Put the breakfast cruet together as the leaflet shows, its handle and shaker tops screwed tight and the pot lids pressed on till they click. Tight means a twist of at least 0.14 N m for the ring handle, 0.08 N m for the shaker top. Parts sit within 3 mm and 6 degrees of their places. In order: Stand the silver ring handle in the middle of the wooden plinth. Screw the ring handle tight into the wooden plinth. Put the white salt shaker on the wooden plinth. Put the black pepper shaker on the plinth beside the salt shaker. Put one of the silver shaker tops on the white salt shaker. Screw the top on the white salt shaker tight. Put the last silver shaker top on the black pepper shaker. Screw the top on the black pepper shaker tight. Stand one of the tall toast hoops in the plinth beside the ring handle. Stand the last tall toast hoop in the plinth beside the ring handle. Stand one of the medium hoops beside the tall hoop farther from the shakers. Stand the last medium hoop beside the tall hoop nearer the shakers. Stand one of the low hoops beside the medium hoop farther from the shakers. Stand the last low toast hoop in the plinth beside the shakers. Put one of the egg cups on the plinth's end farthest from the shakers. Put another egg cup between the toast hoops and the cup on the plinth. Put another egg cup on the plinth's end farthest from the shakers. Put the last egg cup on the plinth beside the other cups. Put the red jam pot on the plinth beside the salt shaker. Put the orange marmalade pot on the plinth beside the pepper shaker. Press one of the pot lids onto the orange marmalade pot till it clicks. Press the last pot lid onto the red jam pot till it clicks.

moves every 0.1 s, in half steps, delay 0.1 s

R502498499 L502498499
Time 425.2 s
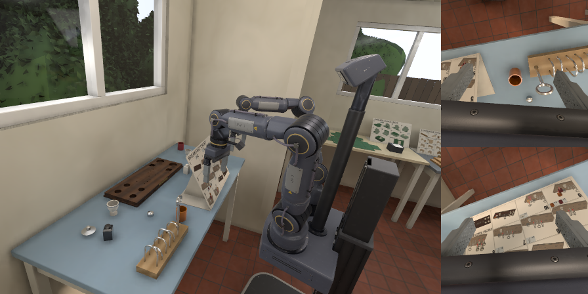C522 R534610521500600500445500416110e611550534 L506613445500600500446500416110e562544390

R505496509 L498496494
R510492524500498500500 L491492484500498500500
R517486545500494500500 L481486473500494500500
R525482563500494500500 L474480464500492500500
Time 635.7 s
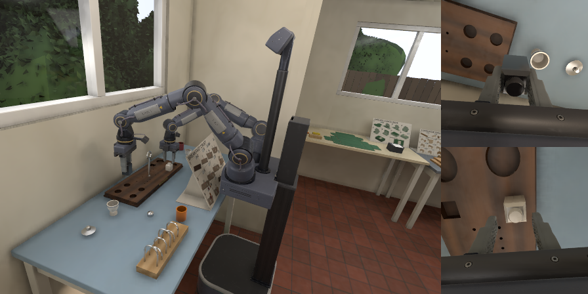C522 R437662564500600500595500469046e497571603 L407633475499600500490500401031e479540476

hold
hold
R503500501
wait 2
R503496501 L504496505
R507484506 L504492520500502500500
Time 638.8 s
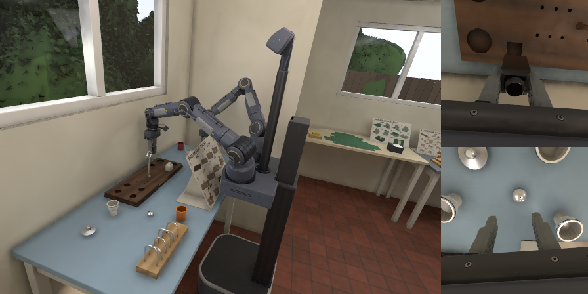C522 R492657624500600500599500486046e548545642 L409652573500600499470500405031e468565528

R510556502 L503570501
R508540499 L503552501
R508526499 L501534497
R504512498500498500500 L501514497
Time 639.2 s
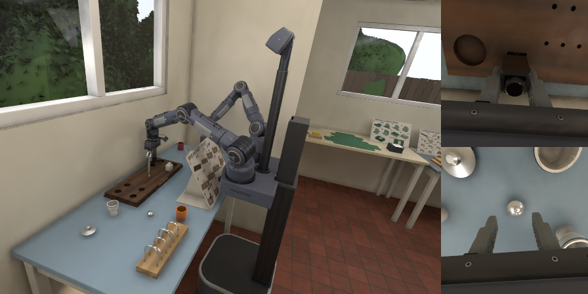C522 R494669625500600500599500486046e543551644 L409667574500600500470500405031e466574530

R502502499 L503502497
hold
hold
hold
hold
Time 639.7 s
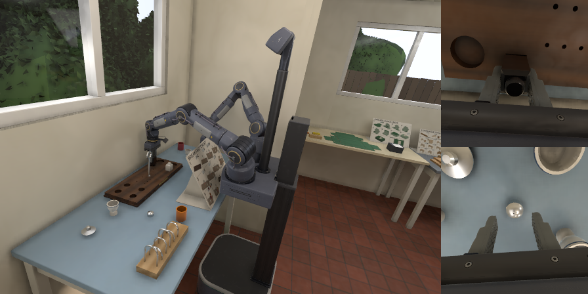C522 R494670625500600500599500487046e542552645 L409668573500600500470500405031e465575530

R501498497 L501500497
R500498496 L500500496
hold
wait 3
L499500498
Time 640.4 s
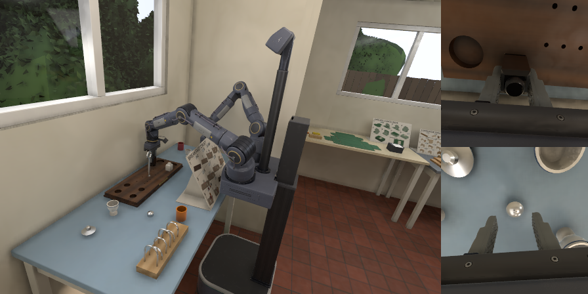C522 R494670625500600500599500487046e542552645 L409669573500600500470500405031e465575530

L499502498
L499504498
L499504498
L501506497
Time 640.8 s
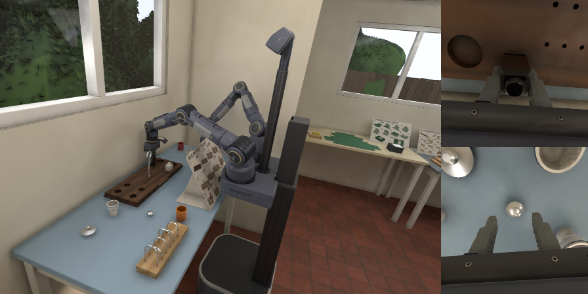C522 R494670625500600500599500487046e542552645 L409670573500600500470500405031e465576530

L501504497
L502504499
L502504499
L502504499
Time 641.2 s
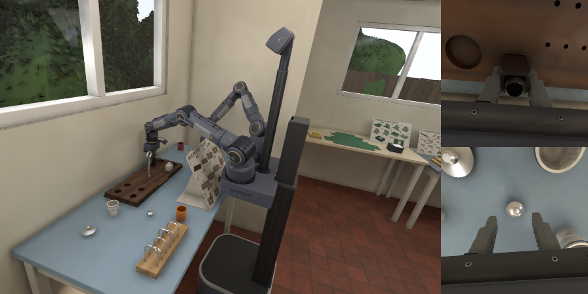C522 R494670625500600500599500487046e542552645 L409671573500600500470500405031e465577530

L501504497
L501506497
L501506497
L501504497
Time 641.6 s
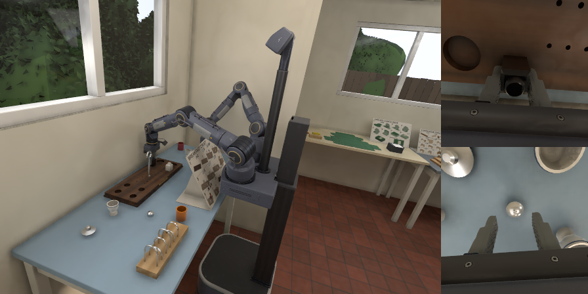C522 R494670625500600500599500487046e542552645 L408673573500600500470500405031e465578531

L501504497
L502504499
L502504499
L501504497
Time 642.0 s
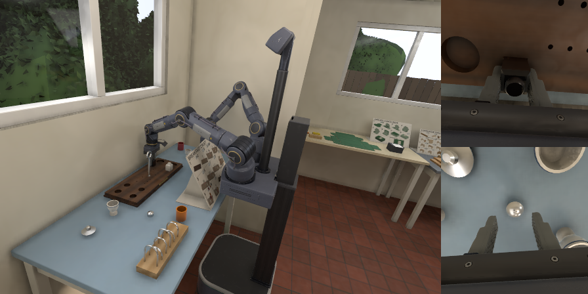C522 R494670625500600500599500487046e542552645 L408674573500600500470500405031e464579531

L501504497
L501504497
L503506497
L501498497
hold
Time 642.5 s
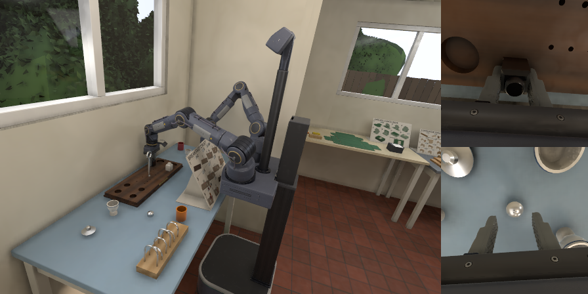C522 R494670625500600500599500487046e542552645 L408675573500600500470500405031e464580531

hold
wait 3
L501496497500500500515
hold
hold
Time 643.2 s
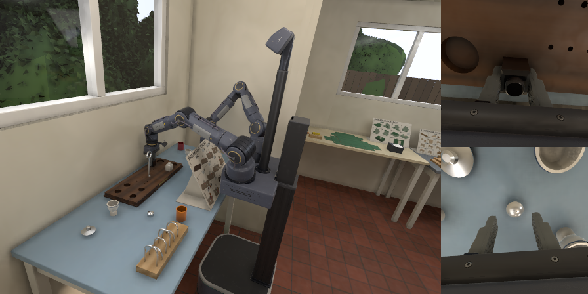C522 R494670625500600500599500487046e542552645 L408674573500600500470500405031e464580531

L503498497
hold
hold
R501500497500500500503 L502496499500500500463
R501508497 L502486499
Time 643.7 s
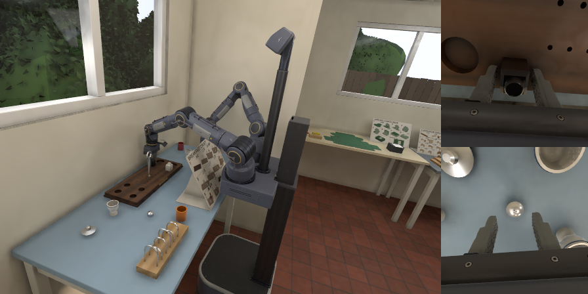C522 R494670625500600500599500487046e542552645 L408674573500600500470500405046e464579531

R502518499 L501476497500500500478
R501526497 L501464497
R500530496500500500493 L501458497500500500505
R501534497 L502456499
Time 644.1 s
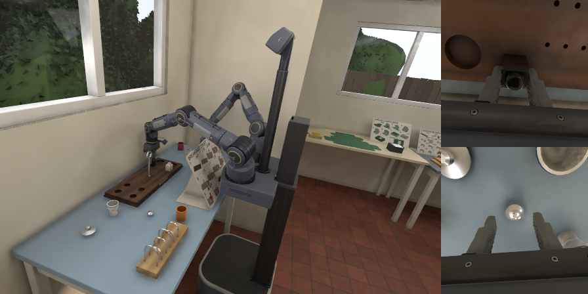C522 R494673625500600500599500487049e539554645 L408670573500600500470500405032e465577530

R499534498 L503460501502500499514
R501526497 L502470499
R501516497 L501478497
L503490497
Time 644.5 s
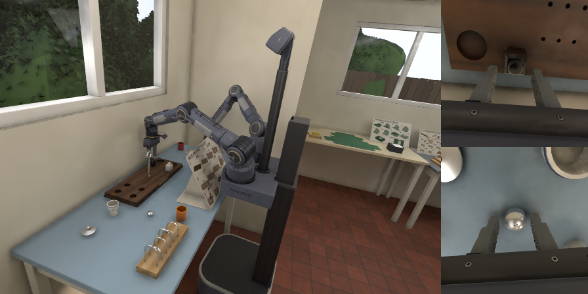C522 R494681624501600499599499487042e535559646 L408661573500600500470500405046e466572529

R502500499
hold
R501500497500500500460 L501498497
R501500497500500500460
R502498499501500502460
